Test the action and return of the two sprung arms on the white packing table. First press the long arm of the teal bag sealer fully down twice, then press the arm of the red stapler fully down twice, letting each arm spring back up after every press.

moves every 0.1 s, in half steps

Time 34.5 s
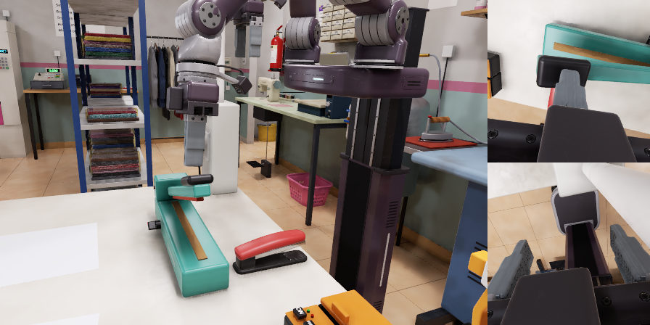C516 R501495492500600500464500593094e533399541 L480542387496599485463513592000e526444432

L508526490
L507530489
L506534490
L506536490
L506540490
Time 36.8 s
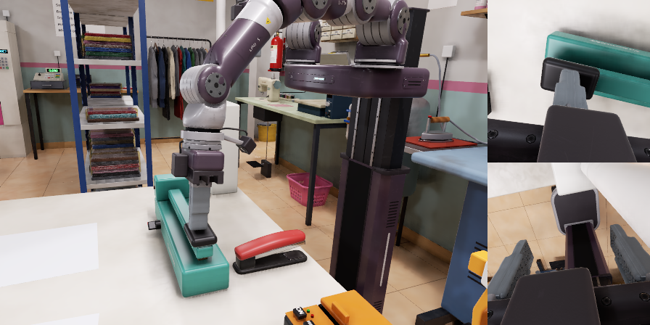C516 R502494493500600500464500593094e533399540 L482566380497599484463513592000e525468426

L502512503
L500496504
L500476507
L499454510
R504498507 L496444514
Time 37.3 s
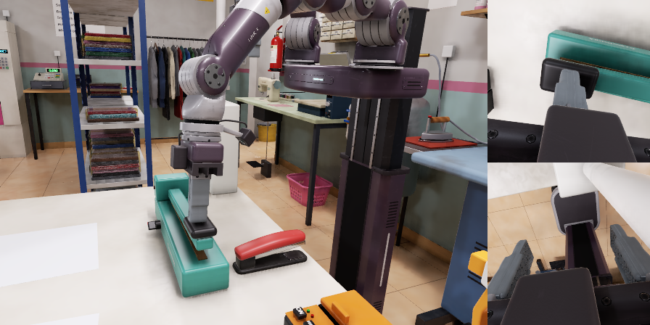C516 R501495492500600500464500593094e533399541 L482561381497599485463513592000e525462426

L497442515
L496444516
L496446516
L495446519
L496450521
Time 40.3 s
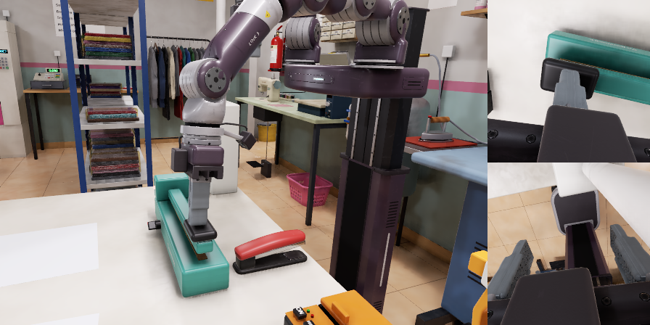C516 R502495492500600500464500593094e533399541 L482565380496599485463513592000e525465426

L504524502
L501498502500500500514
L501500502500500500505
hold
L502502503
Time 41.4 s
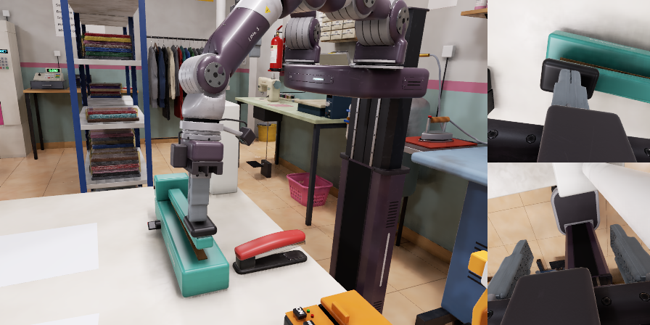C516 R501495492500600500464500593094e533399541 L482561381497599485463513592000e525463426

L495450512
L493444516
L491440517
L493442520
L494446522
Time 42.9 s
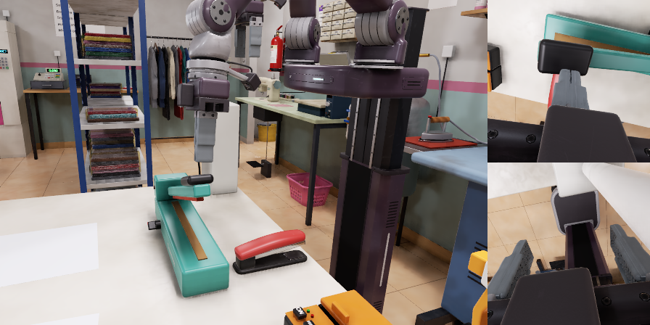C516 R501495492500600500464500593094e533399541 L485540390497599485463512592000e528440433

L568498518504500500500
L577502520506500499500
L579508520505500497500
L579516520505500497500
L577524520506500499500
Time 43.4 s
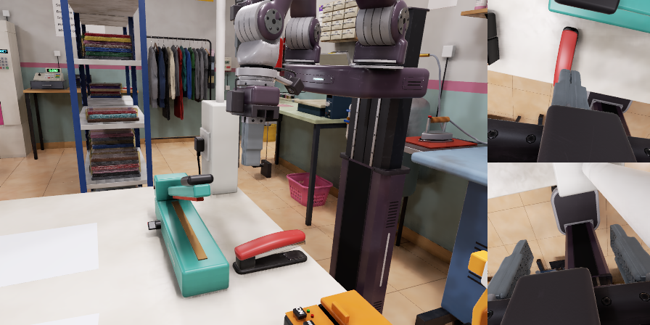C516 R501495492500600500464500593094e533399541 L506543395497599490463508593000e537431432

L573532517506500499500
L566540514505500497500
L558544512505500497500
L546548510506500499500
L539552512506500499500
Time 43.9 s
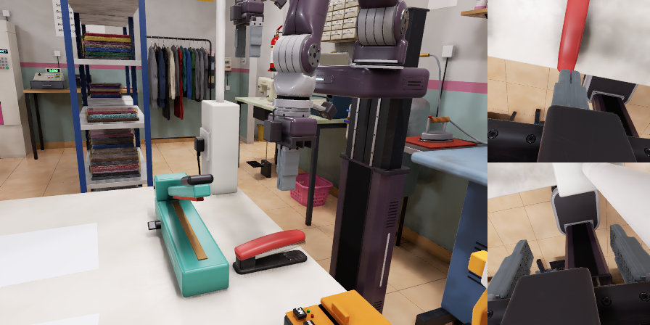C516 R501495492500600500464500593094e533399541 L521555398498600496463503593000e542435426

L528550509505500497500
L520548507503500498500
L513542506502500499500
L510536506502500499500
L505524501502500499500
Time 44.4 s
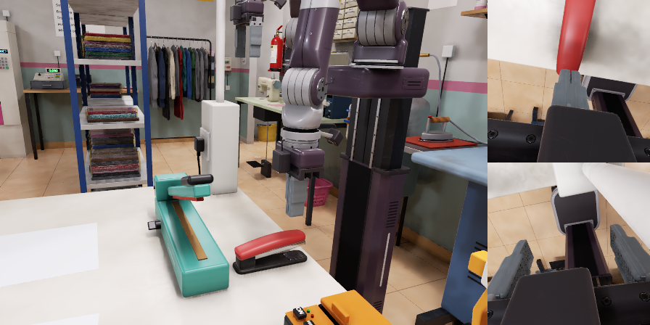C516 R501495492500600500464500593094e533399541 L526568399500600500464500593000e542445421

L503514501
L501506502
hold
hold
L501500502
L501504502
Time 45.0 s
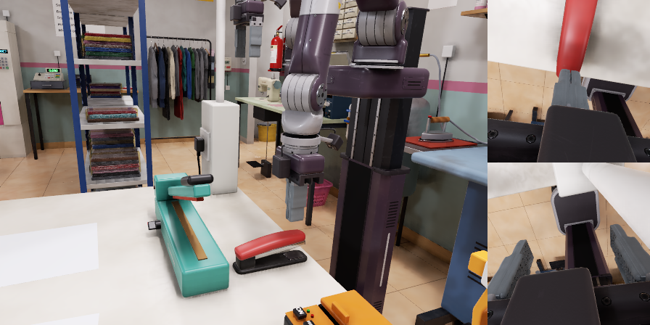C516 R501495492500600500464500593094e533399541 L526570399500600500464500593000e541447420

L501510502
L502514503
L502518503
L502520503
L504522502
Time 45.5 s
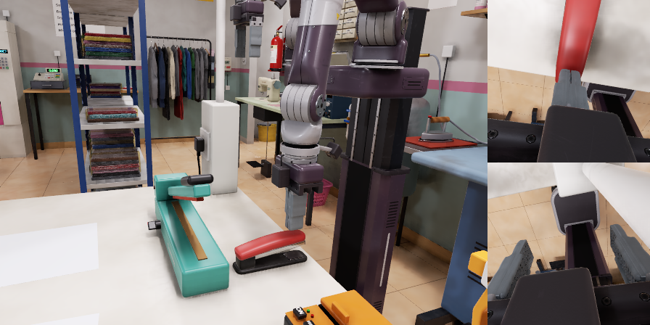C516 R501495492500600500464500593094e533399541 L526574399500600500464500593000e540452419

L504522502
L501520502
L501518502
L501514502
L501508502
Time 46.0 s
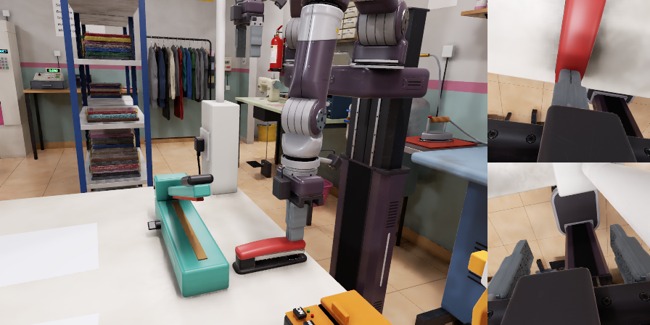C516 R502495492500600500464500593094e533399541 L527580399500600500464500593000e540457418

L499504503
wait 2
L499508503
L499512503
L499516503
L499518503
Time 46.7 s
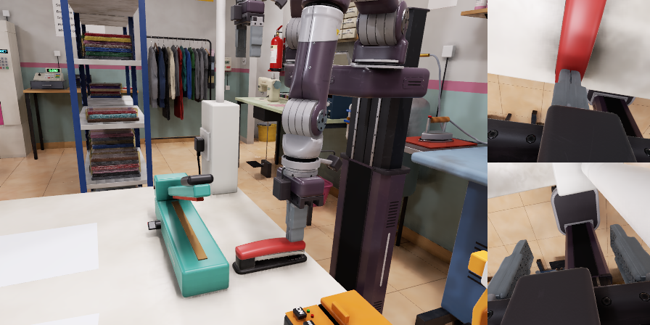C516 R502495493500600500464500593094e533399541 L527580399500600499464501593000e540457418

hold
L499520503
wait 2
L499514503
L499508503
L499496503
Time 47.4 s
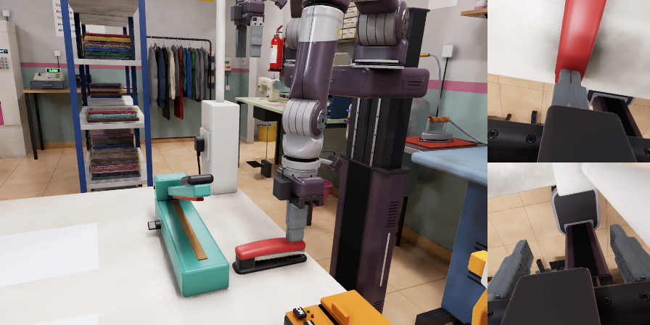C516 R502495492500600500464500593094e533399541 L527580399500600499463501593000e540457418

L498484504
L498470504
L498466504
L500468504
L501468502
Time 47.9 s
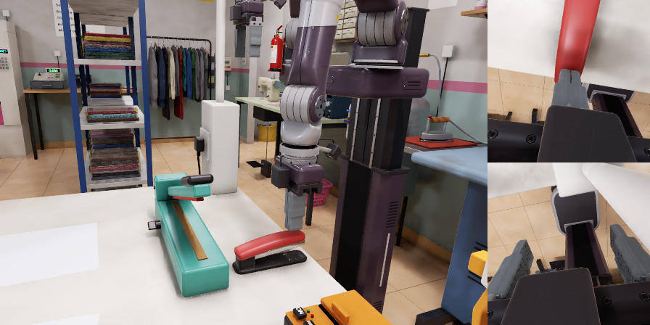C516 R501495492500600500464500593094e533399541 L526573399500600499464501593000e541450419

L502476503
L501484502
hold
hold
hold
L501500502
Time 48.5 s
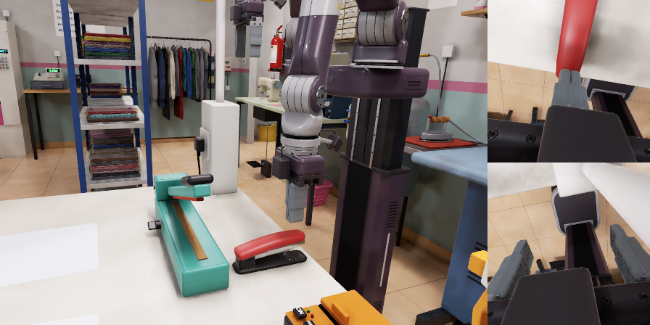C516 R501495492500600500464500593094e533399541 L526570399500600500464500593000e541448420

L501504502
L501510502
L502514503
L501516502
L501518502
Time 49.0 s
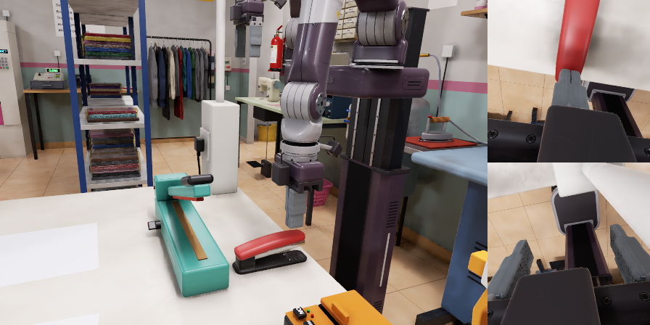C516 R501495492500600500464500593094e533399541 L526573399500600500464500593000e541451419

L504520502
L504520502
L502520503
L502520503
L499518503
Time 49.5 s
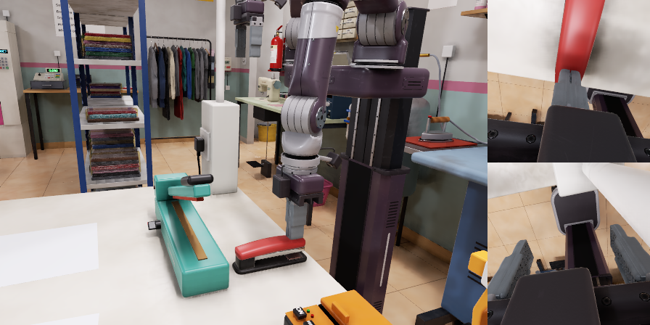C516 R502495492500600500464500593094e533399541 L527579399500600500464500593000e540456418

L499518503
L499514503
L501518502
hold
hold
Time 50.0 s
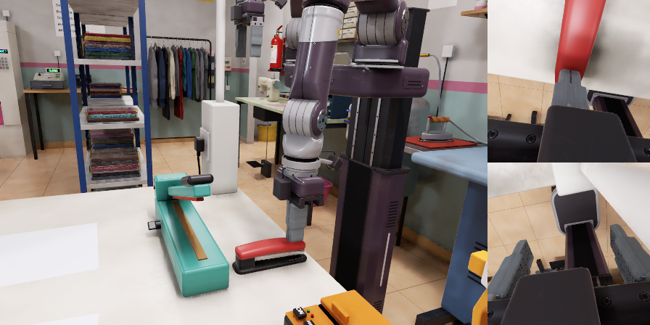C516 R502495493500600500464500593094e533399541 L527580399499600499463501593000e540457418

hold
L501512502
L501502502
L499488503
L499470503
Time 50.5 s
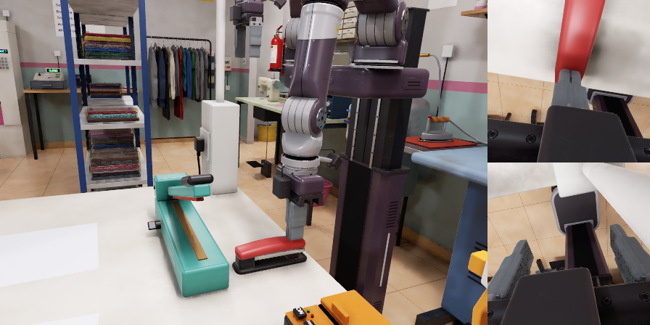C516 R501495492500600500464500593094e533399541 L526578399500600500464500593000e540456418

L501454502
L503446505500500500520
L505438504
L509434507500500500540
L514432512502500499529
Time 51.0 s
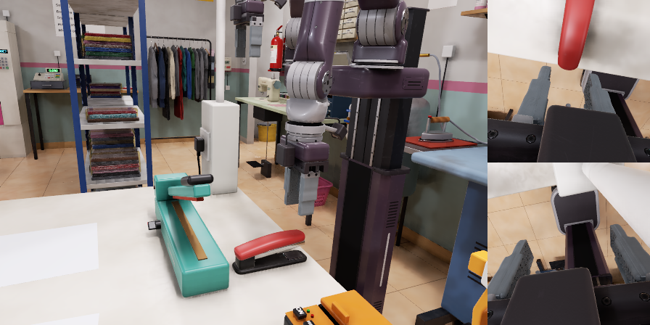C516 R502495492500600500464500593094e533399541 L528562400500600499463500593049e543442421

L519430517502500499535
L523430519
L527432521500500500517
L529438522
L528442520
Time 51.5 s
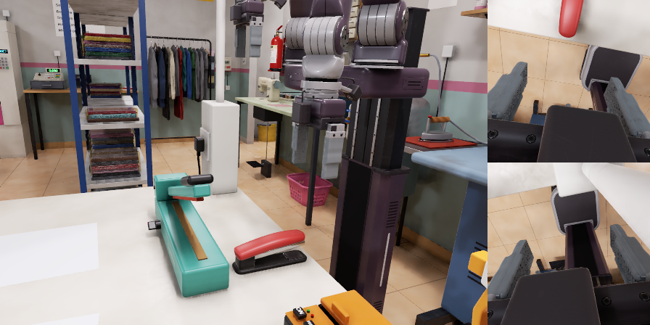C516 R501495492500600500464500593094e533399541 L534545405499600499464500593094e550425428

L526450520
L522458517
L515470514
L511480510
L506490506
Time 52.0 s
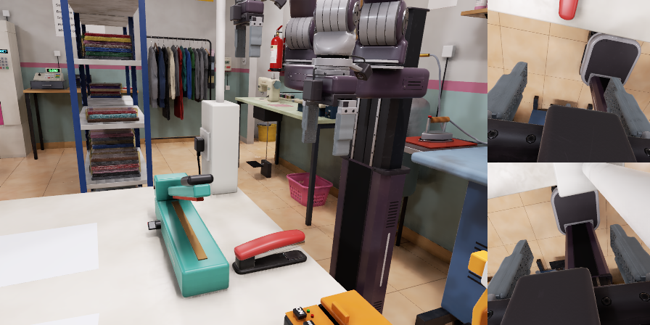C516 R501495492500600500464500593094e533399541 L539536408500600500463500593094e556417434

hold
L502498503
hold
hold
hold
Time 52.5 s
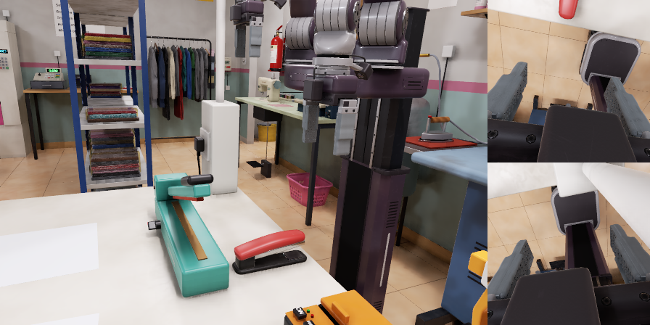C516 R501495492500600500464500593094e533399541 L539536408500600500463500593094e556416434

hold
hold
hold
hold
hold
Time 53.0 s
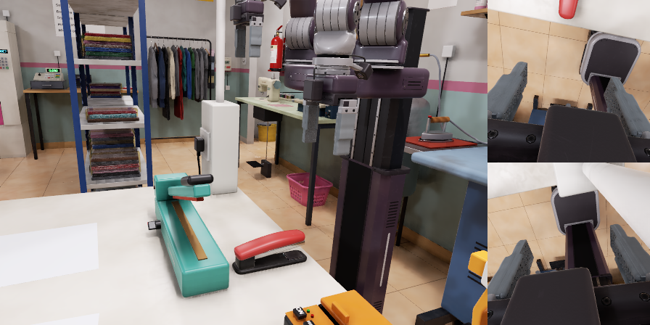C516 R501495492500600500464500593094e533399541 L539536408500600500463500593094e556416434

done
